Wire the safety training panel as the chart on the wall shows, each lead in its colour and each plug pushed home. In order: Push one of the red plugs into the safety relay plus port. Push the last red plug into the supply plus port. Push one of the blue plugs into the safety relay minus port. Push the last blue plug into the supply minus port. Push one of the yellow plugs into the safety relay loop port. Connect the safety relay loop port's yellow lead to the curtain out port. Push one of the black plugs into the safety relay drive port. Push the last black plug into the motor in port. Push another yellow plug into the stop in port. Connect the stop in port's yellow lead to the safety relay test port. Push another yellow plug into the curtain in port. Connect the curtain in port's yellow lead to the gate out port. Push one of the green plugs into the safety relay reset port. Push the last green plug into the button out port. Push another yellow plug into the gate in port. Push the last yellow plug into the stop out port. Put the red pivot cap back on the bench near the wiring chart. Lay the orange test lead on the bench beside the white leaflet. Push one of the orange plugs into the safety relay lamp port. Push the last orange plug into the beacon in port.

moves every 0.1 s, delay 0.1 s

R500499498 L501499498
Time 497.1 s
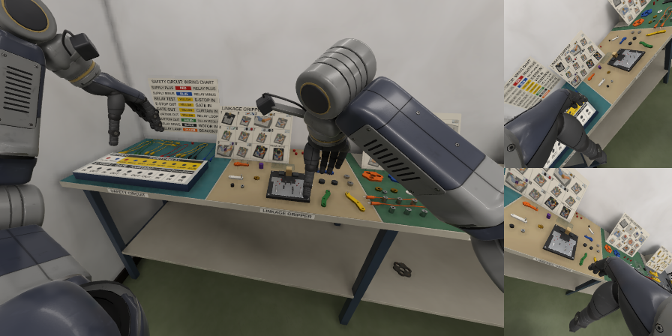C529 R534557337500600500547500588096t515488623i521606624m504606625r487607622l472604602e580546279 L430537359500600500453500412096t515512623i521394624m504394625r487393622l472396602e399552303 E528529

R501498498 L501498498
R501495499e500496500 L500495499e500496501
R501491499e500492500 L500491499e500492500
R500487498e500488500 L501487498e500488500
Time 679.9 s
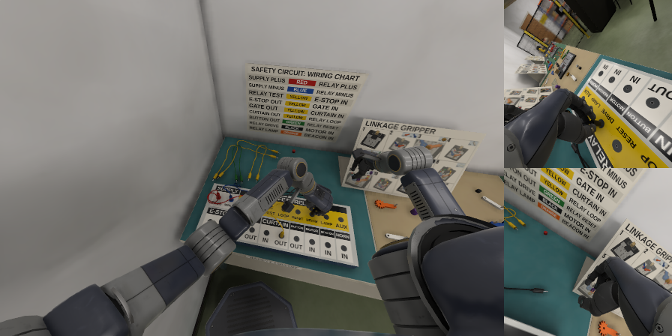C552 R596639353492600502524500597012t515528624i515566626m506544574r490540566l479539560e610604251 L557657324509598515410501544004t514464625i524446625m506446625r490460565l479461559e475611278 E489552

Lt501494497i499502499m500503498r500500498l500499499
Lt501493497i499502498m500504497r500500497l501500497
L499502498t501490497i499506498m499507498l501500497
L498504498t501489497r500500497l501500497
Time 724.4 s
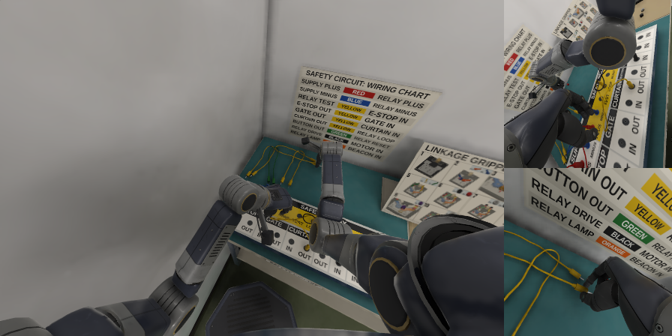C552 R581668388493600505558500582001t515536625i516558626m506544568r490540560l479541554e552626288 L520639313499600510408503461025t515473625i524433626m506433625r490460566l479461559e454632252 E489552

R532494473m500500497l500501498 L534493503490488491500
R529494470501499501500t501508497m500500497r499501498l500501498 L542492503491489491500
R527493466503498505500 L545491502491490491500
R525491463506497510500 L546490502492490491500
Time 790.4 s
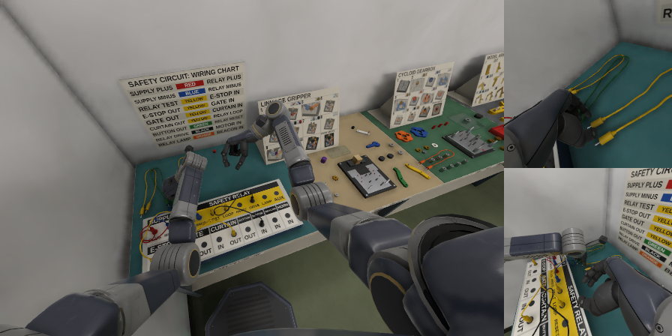C552 R483629355477576440406500535024t515528624i524566626m507567626r490540566l479539560e539610307 L422670350498600508599500517012t514472625i515435626m506456574r490460566l479461560e455623271 E489552

L500507498
L500508499
L500508499t501494500i501505500
L500504499i501506500
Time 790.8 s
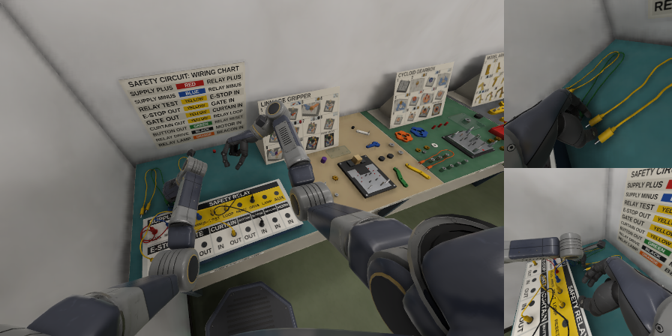C552 R483629355477576440406500535024t515528624i524566626m507567626r490540566l479539560e539610307 L422674349499600508599500511012t514472625i515435626m506456574r490460566l479461560e455625269 E489552

L499504498t501493500i501506500
Lt501493500i501507500
L498505499500500500500t500493499i500506500
Lt501491499i501507500
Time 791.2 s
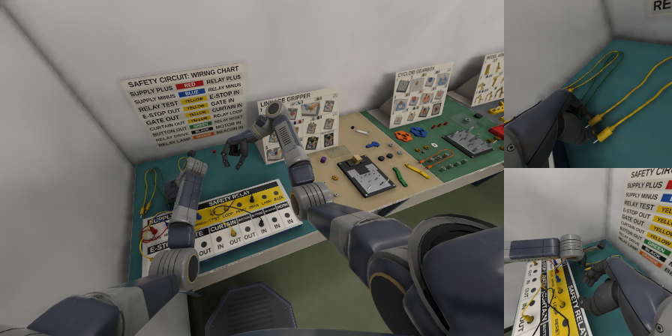C552 R482629355477576440406500535024t515528624i524566626m507567626r490540566l479539560e539610307 L422674350499600509599500511005t514469625i516441626m506456574r490460566l479461560e454625269 E489552

Lt502493498i500504498
Lt502489497i501508497m500500498r500500498l500500498
Lt503487496i502510496m500500497r500500497l501500497
Li502509497m500500497r500500497
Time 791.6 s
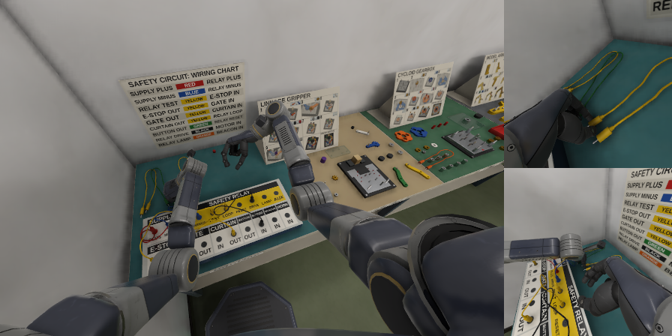C552 R482629355477576440406500535024t515528624i524566626m507567626r490540566l479539560e539610308 L422674350499600509599500511003t513468625i516444626m506456573r490460565l478461559e454625269 E489552

Lm500500497r500500497l501499497
Lt503487497i501509497m500500497r500500497
R497499498 L498503497
R486499495 L499495497500500500500m500500497r500500497l500500498
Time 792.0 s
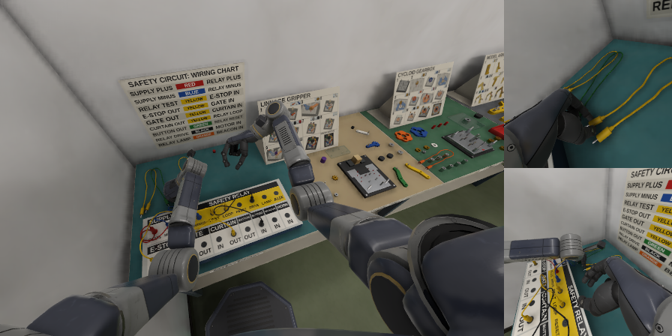C552 R482629355477576440406500535024t515528624i524566626m507567626r490540566l479539560e539610307 L422674350499600509599500511002t514467625i517444626m506456570r490460561l479460556e454625269 E489552

R475499491 L501486497502502500500
R473499489 L505474497507505500500m500500497r500499497l500500498
R477499489 L511467494512508499500
R488499492 L518467493514509498500m500500497l500499498
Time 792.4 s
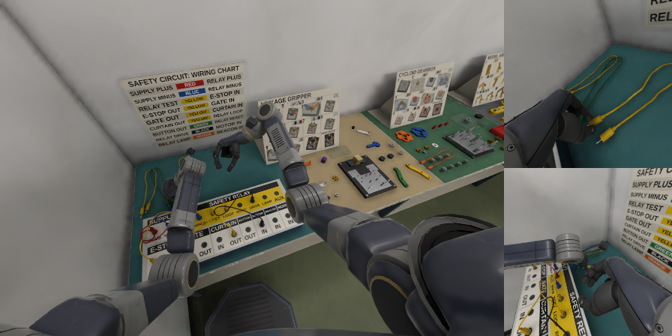C552 R473629351478576439406500535024t515528624i524566626m507567626r490540566l479539560e535611305 L424666349501599516600498506002t514466625i517444626m506456566r490460558l479460553e455628261 E489552

L522470493515510498500
L527474493515510498500m500499498r500499499
R500500500 L531477493515510498500
L534481492515510498500
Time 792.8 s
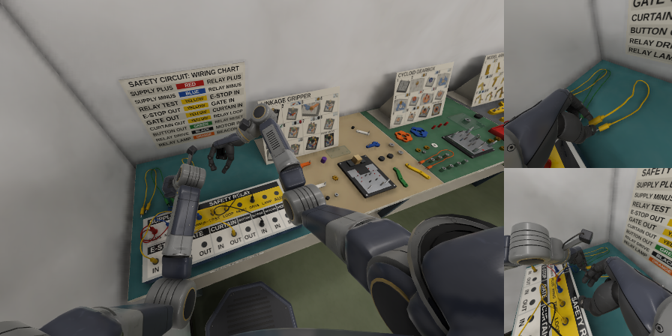C552 R471629350477576439406500535024t515528624i524566626m507567626r490540566l479539560e534611305 L435653347508592538599496490002t514466625i517444626m506456564r490459557l478459552e453633249 E489552

L536484492515510498500r499499499l500499499
L538488491514510498500
L539492491514509498500
L536495492513508499500
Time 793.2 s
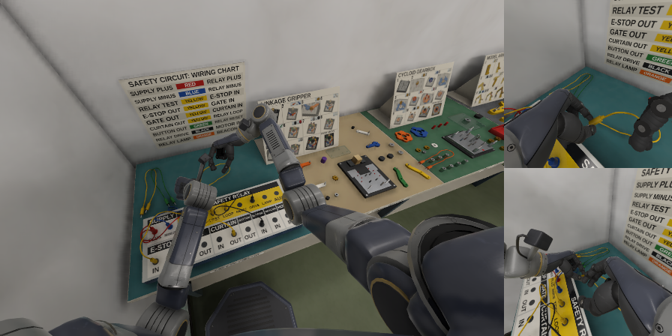C552 R471629351477576440406500535024t515528624i524566626m507567626r490540566l479539560e534611305 L452647345517581556596498474002t514466625i517444626m506455563r490458556l478458551e450635237 E489552

L530498494511507499500
L518499496506505499500
hold
hold
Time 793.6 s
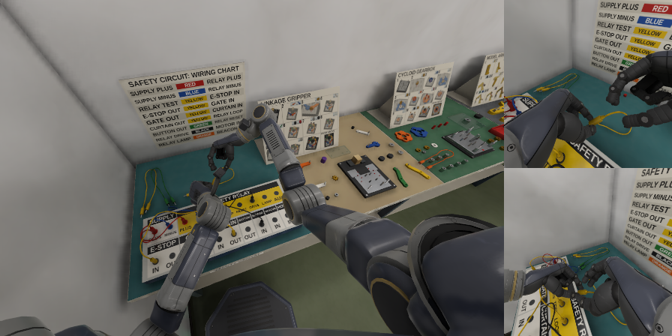C552 R471629351477576440406500535024t515528624i524566626m507567626r490540566l479539560e534611305 L463645343523573564594500465002t514466625i517444626m506455563r490458556l478458551e447635232 E489552

hold
hold
R496506501499499500500
R491513504498499501500
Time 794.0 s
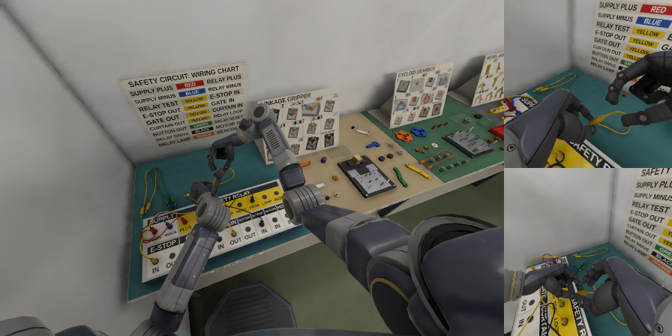C552 R470630351478576439406500535024t515528624i524566626m507567626r490540566l479539560e534610306 L463646343524573564594500465002t514466625i517444626m506455563r490458556l478458551e447635232 E489552

R492515503498500501500
R495516500498500501500
R497517496
R498518494
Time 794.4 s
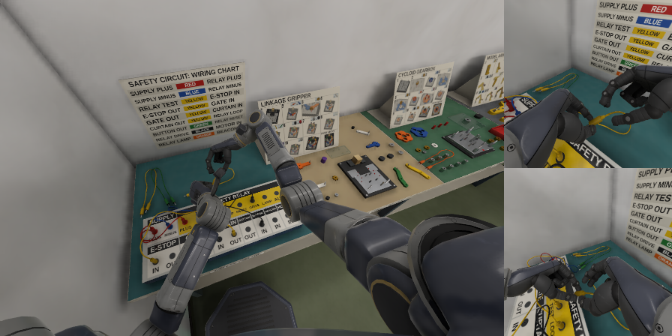C552 R467636352477574436406500534024t515528624i524566626m507567626r490540566l479539560e533608307 L463646343524573564594500465002t514466625i517444626m506455563r490458556l478458551e447635232 E489552

R498516493
R498512493t500505500i500495500m500495500
R499508494i500494500m500494500
R499504496t500505500i500494500m500494500
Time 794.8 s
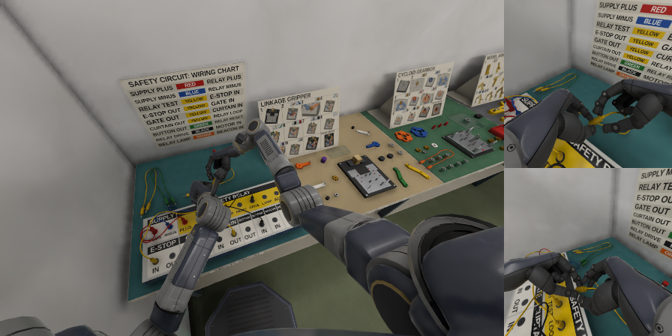C552 R466643349477574436406500534017t515531625i524563626m507563626r490540566l479539560e532611304 L463646343524573564594500465002t514466625i517444626m506455563r490458556l478458551e447635232 E489552

Rt500505500i500494500m500494500
Rt500504500i500498500m500494500
Rt500505500m500494499
Rt500505500m500493499
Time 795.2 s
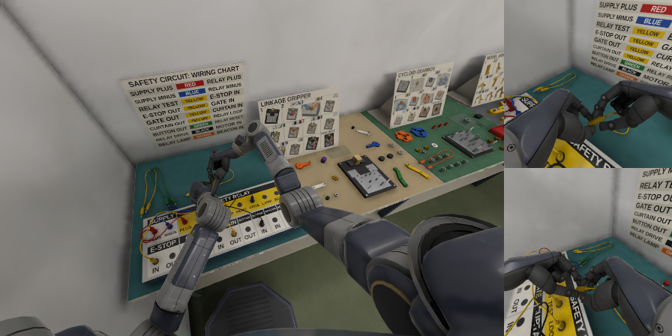C552 R466644349477574437406500534008t515535625i524560626m507557626r490540566l479539560e532612304 L463646343524573564594500465002t513466625i517444626m506455563r490458556l478458551e447635232 E489552

Rt500500499m500494499
Rt500507497i499494498m499496498l500500499
Rt501513496i499490498m499494497r500500497l501500497 Lt504488496m500500499r500499500
Rt501514496i498490498m499495497
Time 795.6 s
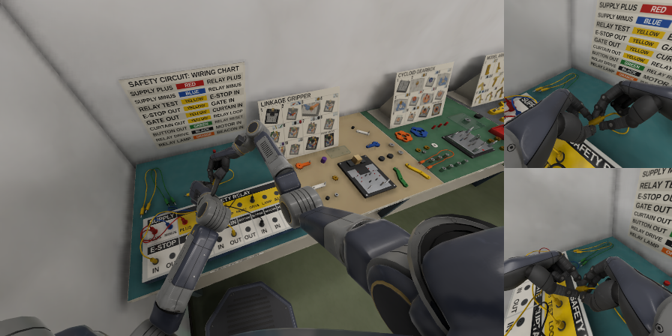C552 R466644349477574437406500534003t515537624i524559626m506552625r490540565l479539559e532612304 L463646343524573564594500465002t514466625i517444626m506455563r490458556l478458551e447635232 E489552

Ri498491497r500500497
Rt501512496r500500497l501500497
Rt501513496l500500498
Rt501508497i499493497m500501499r500500499l500500499
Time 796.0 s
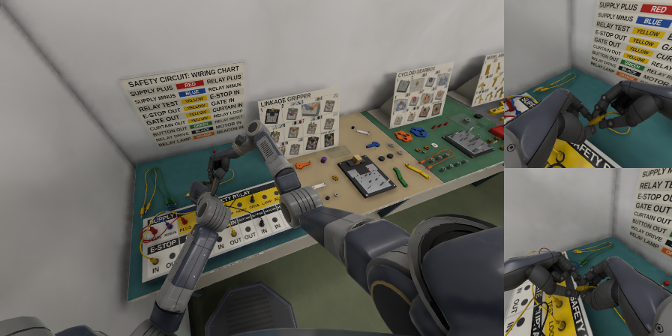C552 R466644349477574437406500534001t515539624i524559626m506550624r490540561l479539555e532612304 L463646343524573564594500465002t514466625i516444626m507455563r490457556l478458551e447635232 E489552

Rt500498500i499501499m501509501r500500502l500500502
Rt500490500i500506499m501515501
Rt500488501i500506500m501515502r500500502
Rt500490500i499506500m500510501r500500502l500500502
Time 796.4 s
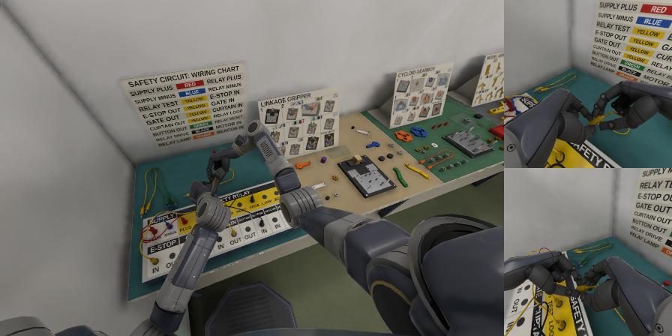C552 R466644349477574436406500534013t515534624i524563625m506561625r490540563l479539557e532612304 L463646343524573564594500465002t515466625i516444626m507455563r490457556l478458551e447635232 E489552

Rt500496500i499503500m500503500r500500502
Rl500500502
Rm500499500r500500502
Ri500499500
